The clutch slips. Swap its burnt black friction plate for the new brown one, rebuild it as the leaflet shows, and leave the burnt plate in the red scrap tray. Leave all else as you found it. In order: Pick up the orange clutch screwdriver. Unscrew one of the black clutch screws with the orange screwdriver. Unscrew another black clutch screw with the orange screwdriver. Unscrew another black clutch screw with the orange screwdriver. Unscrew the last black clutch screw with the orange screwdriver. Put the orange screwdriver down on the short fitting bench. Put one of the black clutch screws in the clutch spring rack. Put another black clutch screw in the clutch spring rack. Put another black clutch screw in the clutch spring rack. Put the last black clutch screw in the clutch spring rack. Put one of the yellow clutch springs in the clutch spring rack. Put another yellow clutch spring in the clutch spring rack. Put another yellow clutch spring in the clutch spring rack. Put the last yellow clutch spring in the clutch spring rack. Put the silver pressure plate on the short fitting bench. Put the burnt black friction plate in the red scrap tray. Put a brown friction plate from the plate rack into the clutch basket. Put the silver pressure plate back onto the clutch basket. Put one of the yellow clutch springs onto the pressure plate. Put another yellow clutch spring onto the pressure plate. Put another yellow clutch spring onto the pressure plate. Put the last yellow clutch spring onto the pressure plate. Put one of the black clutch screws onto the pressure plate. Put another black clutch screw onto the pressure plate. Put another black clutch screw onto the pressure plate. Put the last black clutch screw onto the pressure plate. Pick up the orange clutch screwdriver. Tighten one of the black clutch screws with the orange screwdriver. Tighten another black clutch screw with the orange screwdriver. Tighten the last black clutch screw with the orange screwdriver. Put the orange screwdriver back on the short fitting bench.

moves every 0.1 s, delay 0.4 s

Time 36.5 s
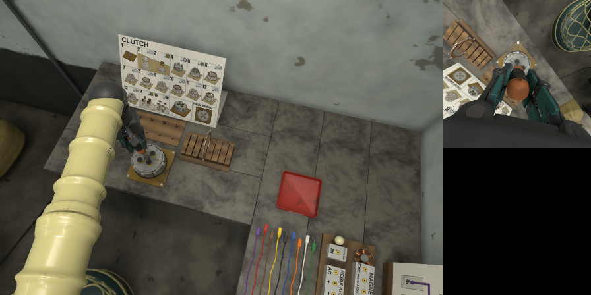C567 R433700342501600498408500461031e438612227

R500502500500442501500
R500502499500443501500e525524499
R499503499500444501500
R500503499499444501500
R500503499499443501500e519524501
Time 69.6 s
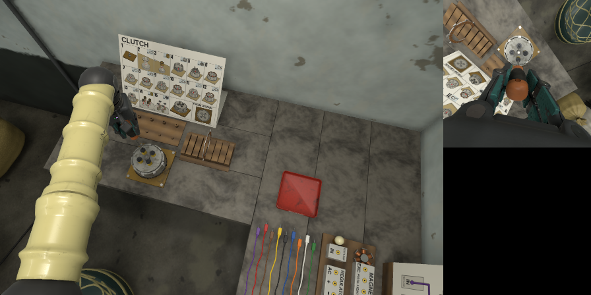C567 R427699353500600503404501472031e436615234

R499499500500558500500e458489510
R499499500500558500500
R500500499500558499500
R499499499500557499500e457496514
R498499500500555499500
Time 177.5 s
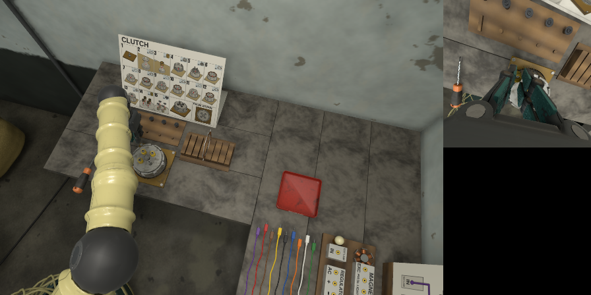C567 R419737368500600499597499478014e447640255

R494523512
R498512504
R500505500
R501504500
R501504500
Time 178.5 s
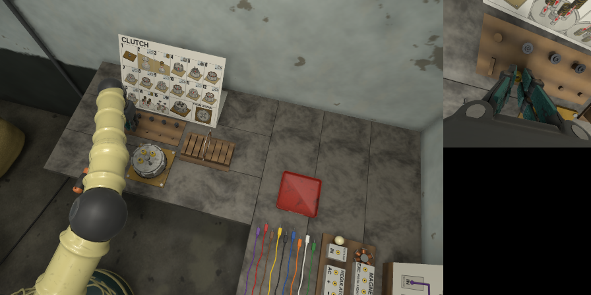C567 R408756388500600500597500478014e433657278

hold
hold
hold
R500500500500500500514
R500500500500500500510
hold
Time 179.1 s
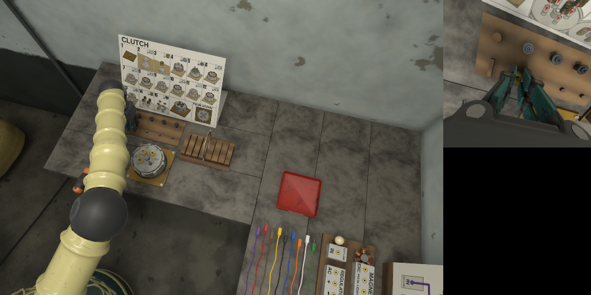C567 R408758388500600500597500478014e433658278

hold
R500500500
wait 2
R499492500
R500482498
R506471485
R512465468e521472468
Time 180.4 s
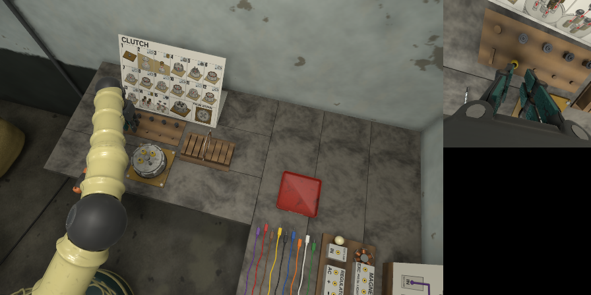C567 R411747381501600500597500478024e437650270

R517505454
R510509473
R504508491e508505495
R500507499e504506502
R499506500e501503502
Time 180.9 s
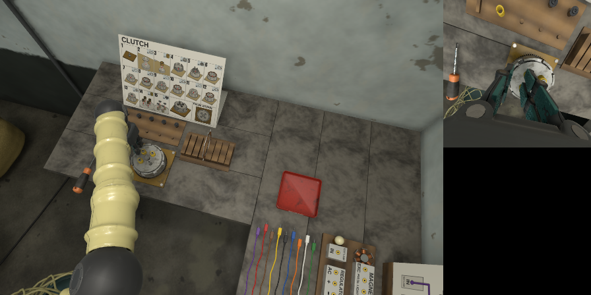C567 R421736351501600501597500478024e452635243

R500504499e500501502
R500503500500500500476
R500502500
hold
hold
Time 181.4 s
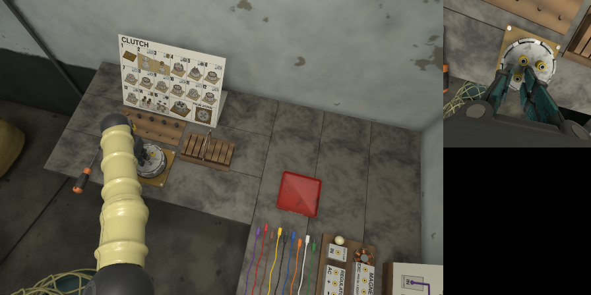C567 R424740344500600500597500478024e457636238

hold
hold
R499485501
R499472504
R498473520
R498485540
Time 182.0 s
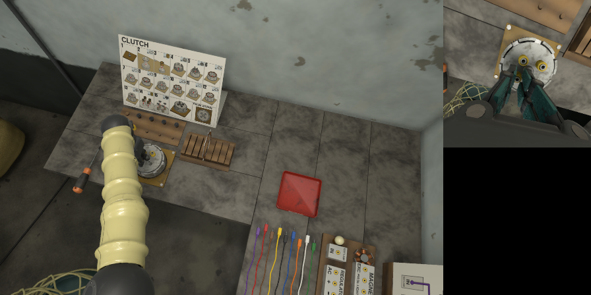C567 R424741344500600500597500478014e457636238

R498504553
R498518557
R496530556
R494537552e482538547
R494540541
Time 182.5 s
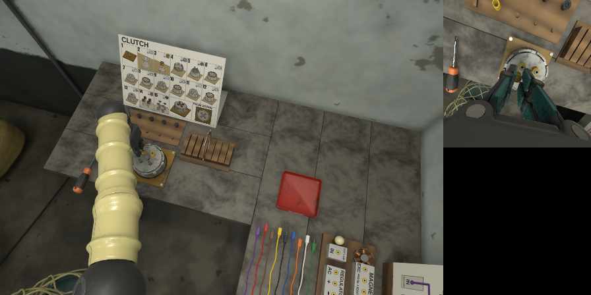C567 R424731353500600500597500478014e453635243

R497538528
R499527514
R500515504
R500507500
R499505499
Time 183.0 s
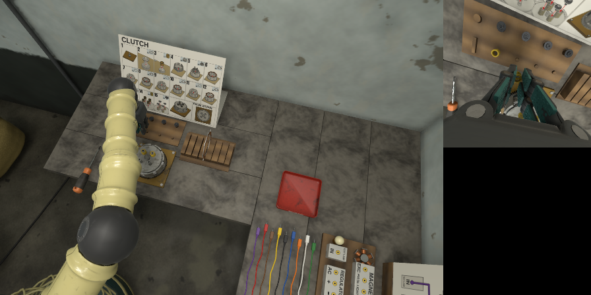C567 R422747380500600499597500478014e442652268

R499504500
R500503500
R500503500
R500505500
hold
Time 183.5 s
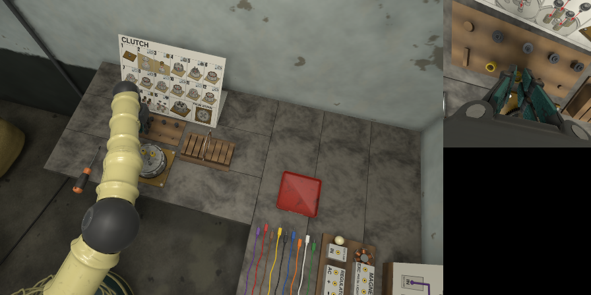C567 R422755384500600500597500478014e441657272

hold
hold
hold
hold
R500500500
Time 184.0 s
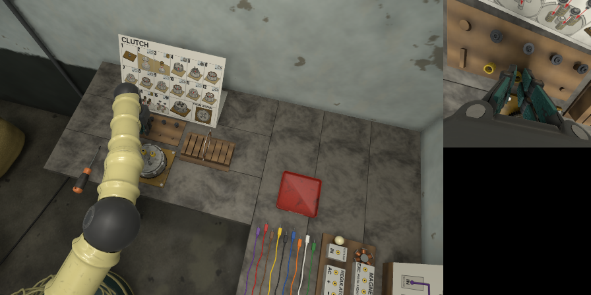C567 R422758384500600500597500478014e441658273

R500501500500500500514
R500501500500500500510
hold
hold
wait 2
R500492500
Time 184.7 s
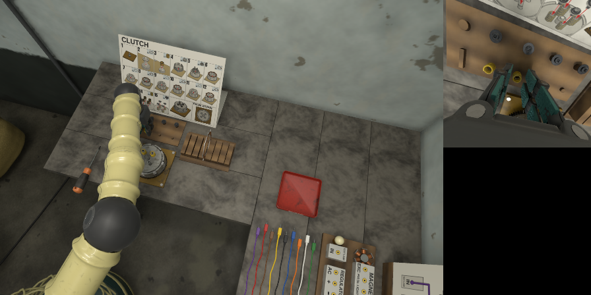C567 R422758384500600500597500478028e441658273

R501482498
R503469486
R506459472
R508455457
R508461447e524467451
R508482446
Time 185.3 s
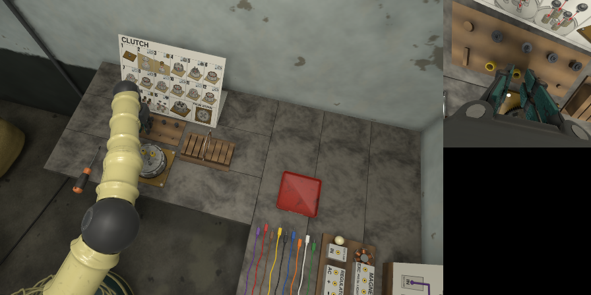C567 R422753383500600500597500478024e441656272

R507501452
R504509471
R501508489
R500506498
R500507499
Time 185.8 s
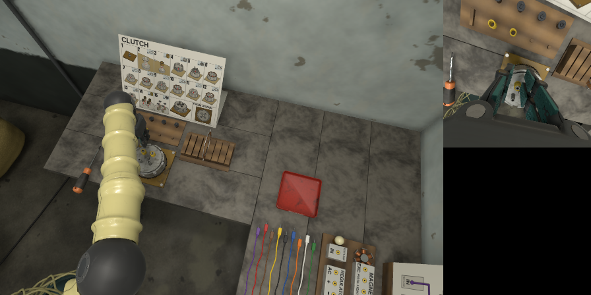C567 R426736359500600501598500478024e451640250

R500505499
R499504499500500500476
hold
hold
hold
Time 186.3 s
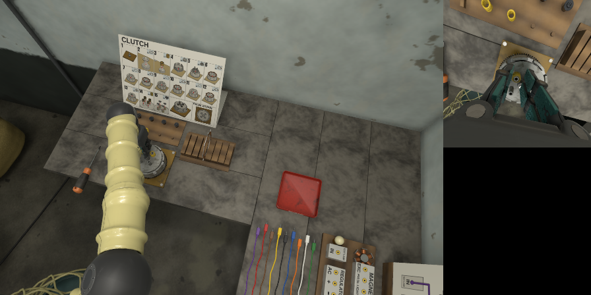C567 R427740353500600500597500478024e454638245

hold
hold
R499486500
R500472503
R504473515
R510486530500500500500
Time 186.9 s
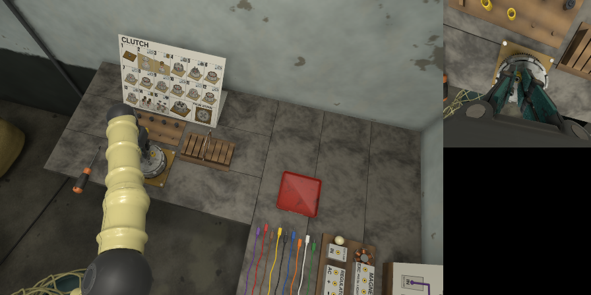C567 R427741353500600500597500478014e454639245

R514507539
R515522542
R513534539e494533535
R510540535e495535532
R507540525
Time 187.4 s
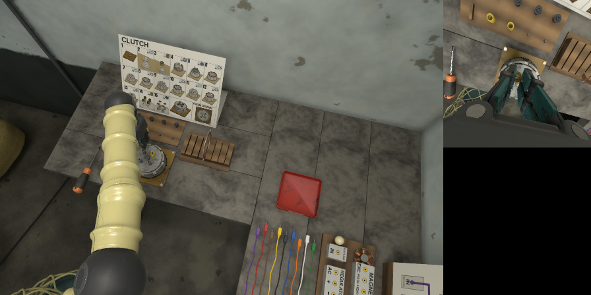C567 R429731359500600500598500478014e452638247

R504534515
R501521507
R500512502
R499506500
R499504499
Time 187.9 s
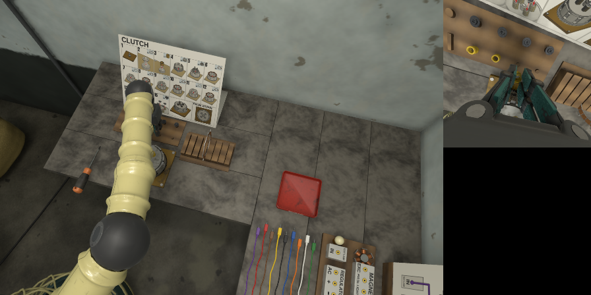C567 R435749378500600499597500478014e448654265

R499503500
R500503500
R500504499
R500504499
R499503500
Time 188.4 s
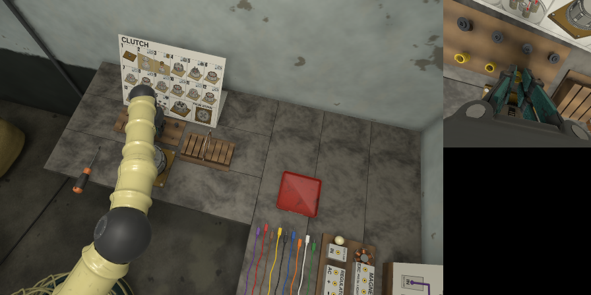C567 R435756380500600500597500478014e448658267

hold
hold
hold
R500500500
R500501500500500500515
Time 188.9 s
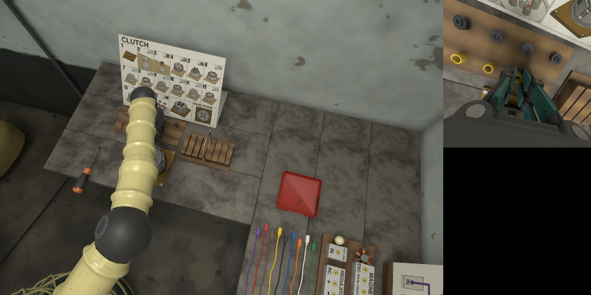C567 R435758380500600500597500478014e448659268

R500500500500500500510
R500500500
hold
hold
hold
R499491500
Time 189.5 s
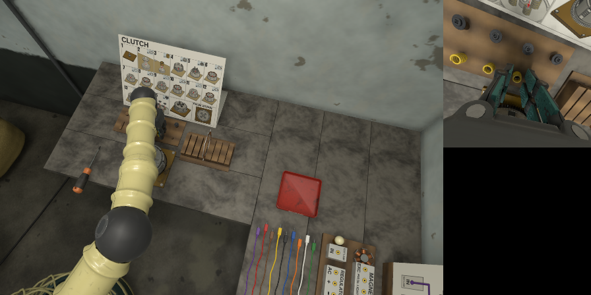C567 R435758380500600500597500478024e448659268

R500481498
R500468487
R500459473
R501456458e517466459
R501461449e520467451
R501480448e520475454
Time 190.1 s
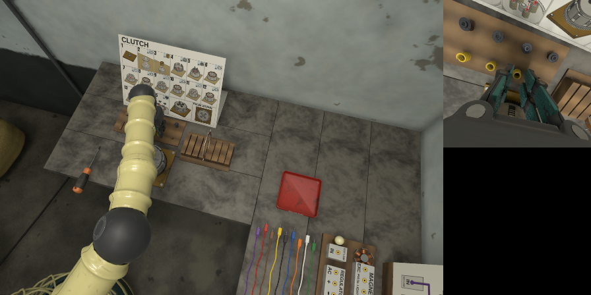C567 R436753379500600500597500478024e448657267

R500499454e517486463
R500508472
R500509489
R499508499
R499508500
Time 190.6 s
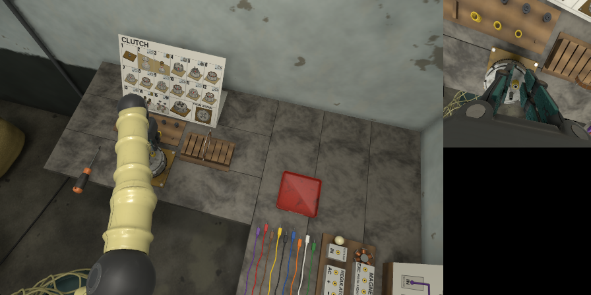C567 R436736356500600501597500478024e456641245

R499505500
R499504500500500500476
hold
hold
hold
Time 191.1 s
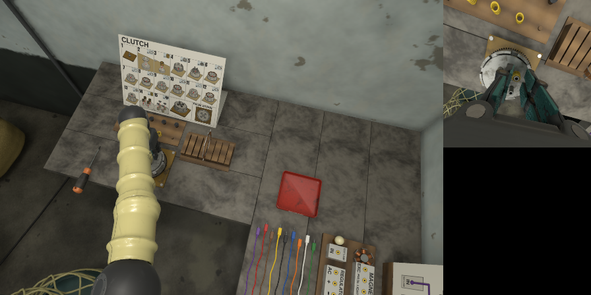C567 R436740351500600500597500478024e459640240

hold
hold
R500485500
R501472502
R507473515
R514486529
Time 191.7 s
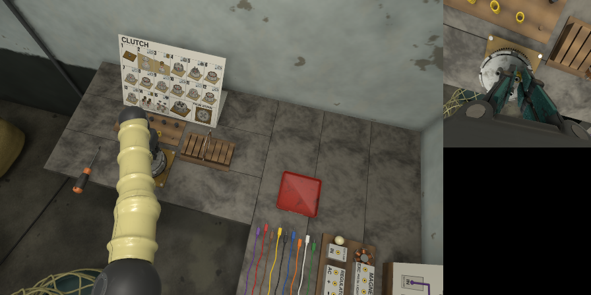C567 R436741351500600500597500478014e459640241

R519507539
R522523540
R519534536e497533534
R516539532
R512540523
